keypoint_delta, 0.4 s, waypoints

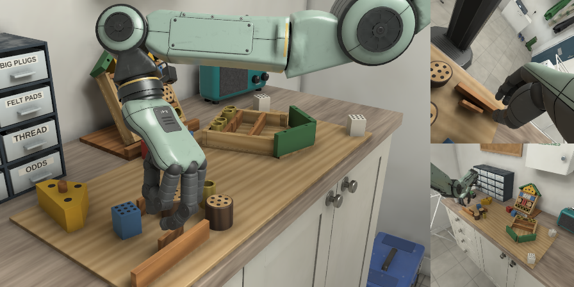R -77 361 578, -23 97 -6, 75 14 -64, 21, tips 20 36 149, 30 76 150, 8 76 150, -13 48 80. Base. Camera 469, 0 40 92, 100 0 0

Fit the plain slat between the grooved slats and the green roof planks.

R502529486499499497500499499t500500500i500501500r500500500 B500500500
